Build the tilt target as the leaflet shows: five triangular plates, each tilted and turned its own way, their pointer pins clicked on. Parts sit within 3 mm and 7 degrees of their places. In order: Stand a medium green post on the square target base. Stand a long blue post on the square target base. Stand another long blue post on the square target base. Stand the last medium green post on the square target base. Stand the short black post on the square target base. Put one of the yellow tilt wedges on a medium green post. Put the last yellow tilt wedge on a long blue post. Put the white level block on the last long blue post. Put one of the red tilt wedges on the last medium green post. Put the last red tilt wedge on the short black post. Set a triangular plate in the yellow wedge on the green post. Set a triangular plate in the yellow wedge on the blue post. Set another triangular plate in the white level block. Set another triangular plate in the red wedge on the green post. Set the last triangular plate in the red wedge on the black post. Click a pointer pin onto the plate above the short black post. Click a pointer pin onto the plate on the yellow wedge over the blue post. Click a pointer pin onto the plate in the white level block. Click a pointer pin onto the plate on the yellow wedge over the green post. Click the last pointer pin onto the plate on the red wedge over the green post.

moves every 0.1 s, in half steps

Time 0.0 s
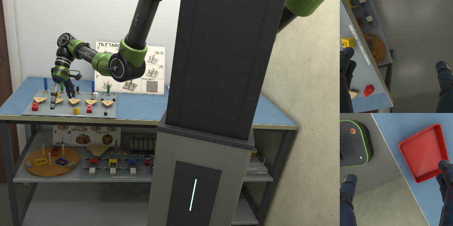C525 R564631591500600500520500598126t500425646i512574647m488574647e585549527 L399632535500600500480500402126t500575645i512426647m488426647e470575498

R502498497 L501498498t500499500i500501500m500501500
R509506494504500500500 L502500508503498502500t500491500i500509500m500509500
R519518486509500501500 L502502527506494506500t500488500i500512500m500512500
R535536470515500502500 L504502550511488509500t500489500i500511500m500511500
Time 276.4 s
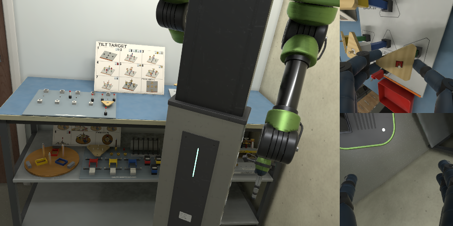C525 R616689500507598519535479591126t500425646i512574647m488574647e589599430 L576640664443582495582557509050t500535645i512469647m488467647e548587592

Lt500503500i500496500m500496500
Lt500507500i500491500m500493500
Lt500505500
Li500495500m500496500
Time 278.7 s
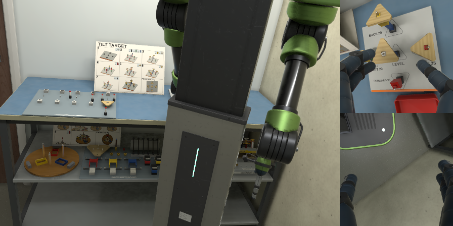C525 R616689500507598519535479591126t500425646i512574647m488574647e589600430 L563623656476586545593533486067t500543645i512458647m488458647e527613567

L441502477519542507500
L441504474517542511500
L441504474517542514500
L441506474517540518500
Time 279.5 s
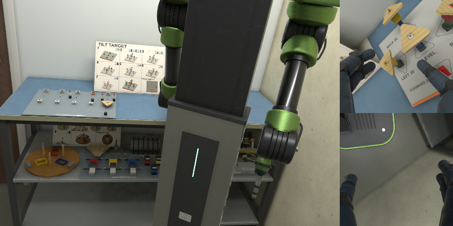C525 R616688500507598519535479591126t500425646i512574647m488574647e589600430 L543625648489570570569556454067t500543645i512458647m488458647e514621547

L440508476513532532500
L440508476512530534500
L440508476511528535500
L440508476510526537500
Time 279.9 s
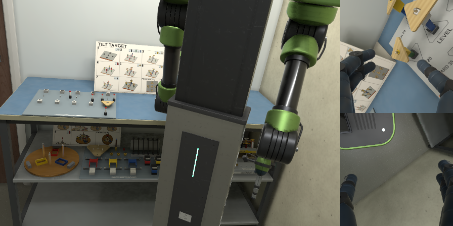C525 R616688500507598519535479591126t500425646i512574647m488574647e589600430 L532627644491563577547571448067t500543645i512458647m488458647e511623538

L440508476509526539500
L442510475505524541500
L442510475502524542500
L443508478502522542500
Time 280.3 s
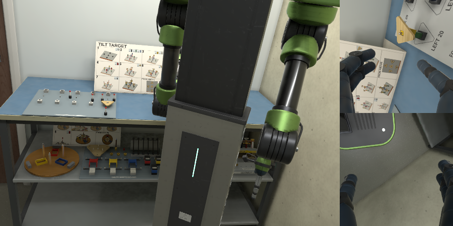C525 R616688500507598519535479591126t500425646i512574647m488574647e589600430 L523628640489558581523581445067t500543645i512458647m488458647e509623531

L443508478499522542500
L443508478498520541500
L443510478495520542500
L443510478494518543500
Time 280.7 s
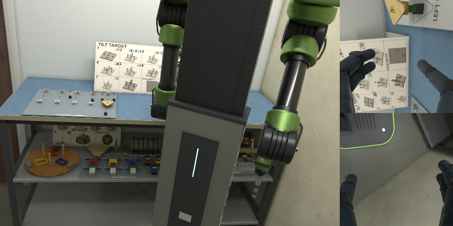C525 R616688500507598519535479591126t500425646i512574647m488574647e589600430 L512630636485555582491582443067t500543645i512458647m488458647e508623524

L445508479492518542500
L446508477489518543500
L446508477488518542500
L447508478486518541500
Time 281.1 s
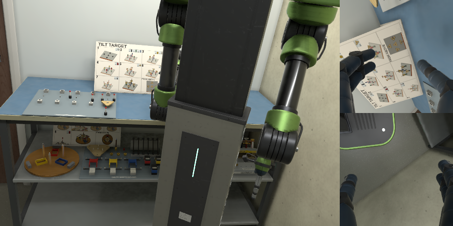C525 R616688500507598519535479591126t500425646i512574647m488574647e589600430 L503631632481556581467574441067t500543645i512458647m488458647e507623520

L446508480484518540500
L446508480480518539500
L446508480478518538500
L447508478478518538500
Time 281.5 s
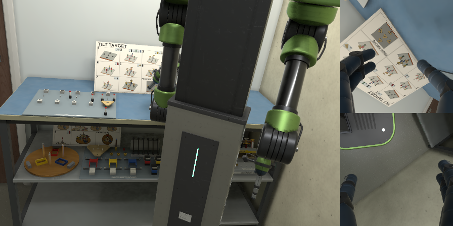C525 R616688500507598519535479591126t500425646i512574647m488574647e589600430 L492633628476560576442554439067t500543645i512458647m488458647e507623517

L449508479477520535500
L449508479476520534500
L448508481474520533500
L448508481472522532500
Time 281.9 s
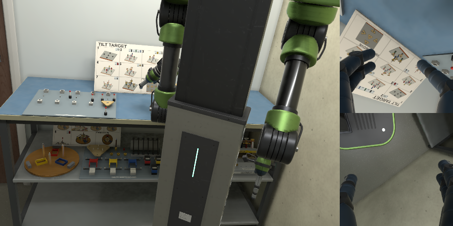C525 R616688500507598519535479591126t500425646i512574647m488574647e589600430 L483634624472566570425531442067t500543645i512458647m488458647e508622515

L448508481470522528500
L449508479469524526500
L451508480469524526500
L451508480469526523500
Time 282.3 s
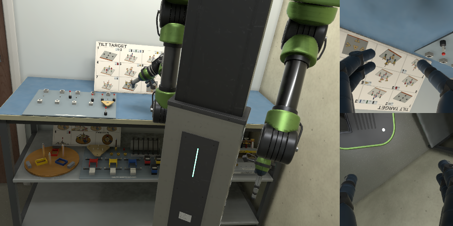C525 R616688500507598519535479591126t500425646i512574647m488574647e589600430 L474636621471573561414508450067t500543645i512458647m488458647e509622514

L450506482467526522500
L448506481468528520500
L448506481468528517500
L449508479467530515500
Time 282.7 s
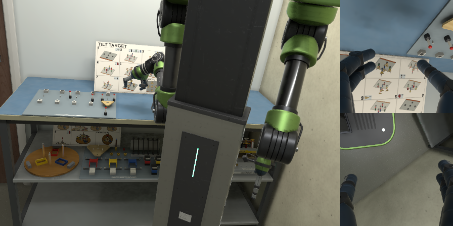C525 R616688500507598519535479591126t500425646i512574647m488574647e589600430 L466637617471580552407490464067t500543645i512458647m488458647e511622514

L451508480466530512500
L451508480467532510500
L451508480469532508500
L450506482468534506500
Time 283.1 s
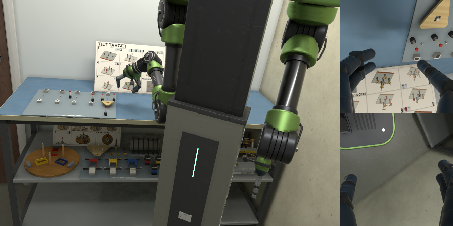C525 R616688500507598519535479591126t500425646i512574647m488574647e589600430 L456639613475589539403478488067t500543645i512458647m488458647e512623517

L450506482467534503500
L448508481468534498500
L445510479469534497500
L441510477468532491500
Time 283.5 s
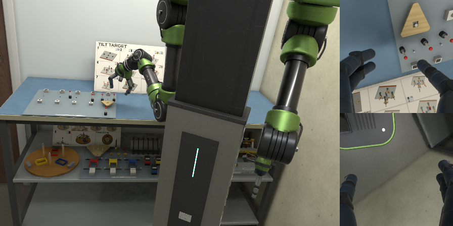C525 R616688500507598519535479591126t500425646i512574647m488574647e589600430 L447641610482595525403479513067t500543645i512458647m488458647e511623522

L438510475467530488500
L438512475469524485500
L442514475470518483500
L455514481476512485500
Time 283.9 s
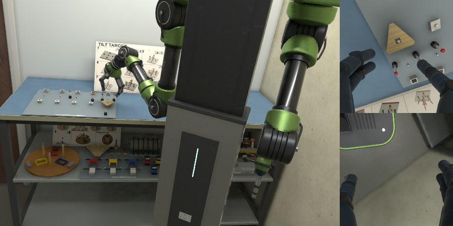C525 R616688500507598519535479591126t500425646i512574647m488574647e589600430 L438643605492599510405489530067t500543645i512458647m488458647e505623532

L470512488483506486500
L485508493489502491500
L493502496495500497500
hold
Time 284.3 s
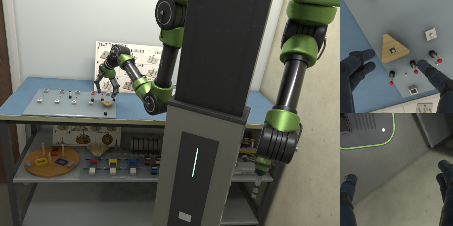C525 R615688500507598519535479591126t500425646i512574647m488574647e589600430 L433646603500600500406500534067t500543645i512458647m488458647e501623537

hold
hold
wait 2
L504500500
hold
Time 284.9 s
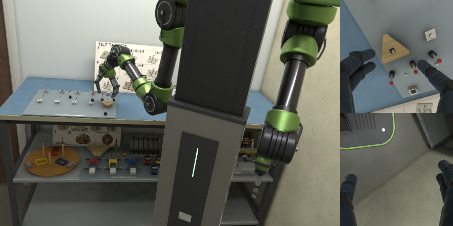C525 R616688500507598519535479591126t500425646i512574647m488574647e589600430 L433646603500600500406500534067t500543645i512458647m488458647e501623537

hold
hold
hold
L500518500500502500500
L499536497
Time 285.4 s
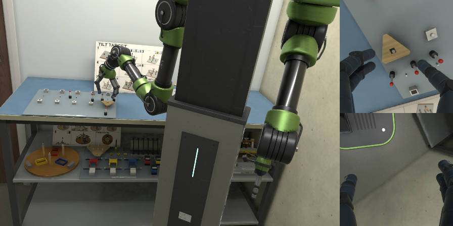C525 R616688500507598519535479591126t500425646i512574647m488574647e589600430 L433646603500600500406500534067t500543645i512458647m488458647e501623536

L499554497500502500500
L500560496500502500500
L501550498
L501532498
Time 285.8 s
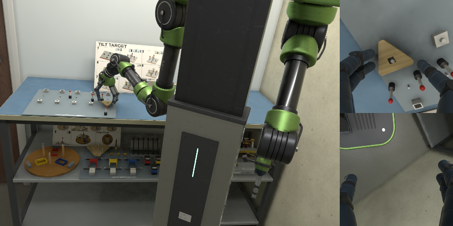C525 R616688500507598519535479591126t500425646i512574647m488574647e589600430 L433657603500600500407500536067t500543645i512458647m488458647e503623534

L500514500
L501506498
hold
Lt500496500i500504500m500504500
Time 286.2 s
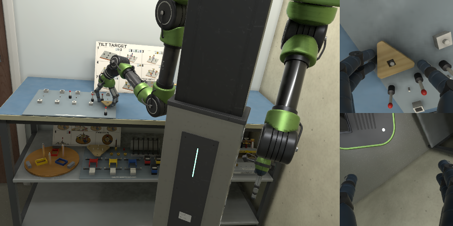C525 R616688500507598519535479591126t500425646i512574647m488574647e589600430 L433658603500600500407500536067t500543645i512458647m488458647e504623533

Lt500495500i500505500m500505500
Lt500495500
Lt500495500i500505500m500505500
Lt500495500i500505500m500505500
Lt500499500i500505500m500505500
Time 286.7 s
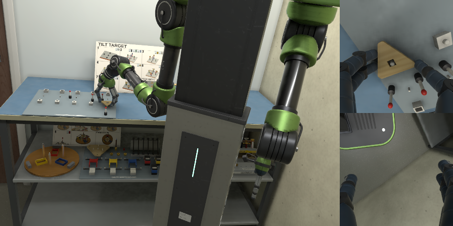C525 R616688500507598519535479591126t500425646i512574647m488574647e589600430 L433658603500600500407500536056t500537646i512464647m488464647e504623533

Lt500498500i500501500m500501500
Lt500494499i500503499m500503499
Lt500491499i500504499m500504499
Li500505499m500505499
Li500506499m500506499
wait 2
L502492501
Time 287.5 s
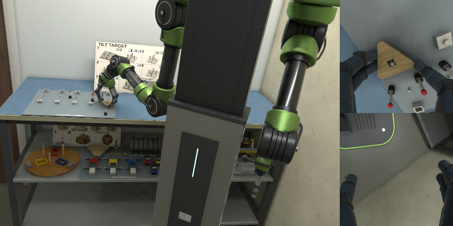C525 R616688500507598519535479591126t500425646i512574647m488574647e589600430 L433658603500600500407500536055t500536645i512464647m488464646e504623533

L502482501
L503464499
L509448501
L541442507503500499500
